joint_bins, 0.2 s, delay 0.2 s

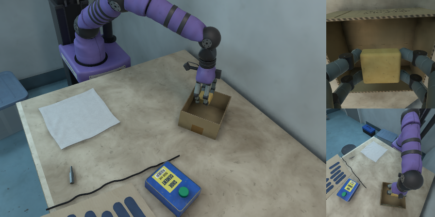R joints -4 46 33 67 -24 66 -86, 651 233 117, 12 7 -99, -51 86 0, 49, tips 18 -32 146, 18 33 146, -18 33 146, -18 -32 146. Torso joints 380. Camera 1158 -376 801, -55 44 -71, 56 83 8

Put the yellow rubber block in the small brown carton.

124 139 125 120 126 131 127 70 128 128 128 128 128 128 128 128 128 128 128 128 128
